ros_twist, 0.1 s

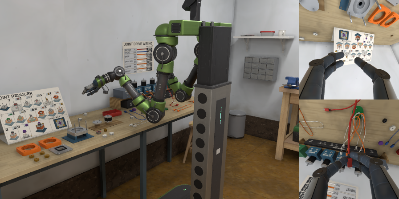R 534 -281 1104, 44 -14 -89, -14 97 -22, 6, tips 0 -11 144, 12 10 146, -12 13 147. L 493 494 1091, 69 41 -60, -33 91 23, 25, tips 0 21 146, 12 -20 146, -12 -20 146. Base. Camera -892 1448 1443, 65 -72 -24, -75 -67 0

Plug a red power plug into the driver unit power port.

right_twist: {linear: {x: 0.048, y: 0.119, z: -0.164}, angular: {x: 0.13, y: 0.24, z: 0.01}}
right_gripper: {position: 0.000}
right_thumb: {thumb_x: 0.000, thumb_y: 0.000, thumb_z: 0.000}
right_index: {index_x: 0.000, index_y: 0.000, index_z: 0.000}
right_middle: {middle_x: 0.000, middle_y: 0.000, middle_z: 0.000}
left_twist: {linear: {x: 0.000, y: 0.000, z: 0.000}, angular: {x: 0.00, y: 0.00, z: 0.00}}
left_gripper: {position: 0.025}
left_thumb: {thumb_x: 0.000, thumb_y: 0.000, thumb_z: 0.000}
left_index: {index_x: 0.000, index_y: 0.000, index_z: 0.000}
left_middle: {middle_x: 0.000, middle_y: 0.000, middle_z: 0.000}
cmd_vel: {linear: {x: 0.000, y: 0.000}, angular: {z: 0.00}}
